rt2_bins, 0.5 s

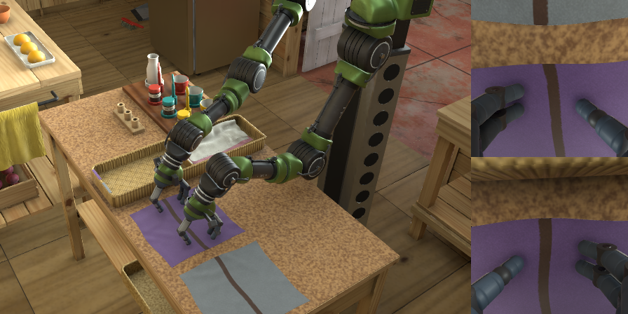R 678 217 17, -2 1 -100, -96 -29 2, 56, tips 0 -37 145, 12 38 147, -12 35 147. L 637 380 16, -2 -1 -100, 100 9 -2, 54, tips 0 37 145, 12 -35 146, -12 -34 146. Base. Camera 986 1447 1183, -31 -73 -61, -93 36 3

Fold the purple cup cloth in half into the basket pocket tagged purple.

0 128 128 128 128 128 128 229 128 140 125 128 117 126 128 117 126 128 128 128 128 128 128 231 128 114 124 128 140 126 128 140 125 128 128 128
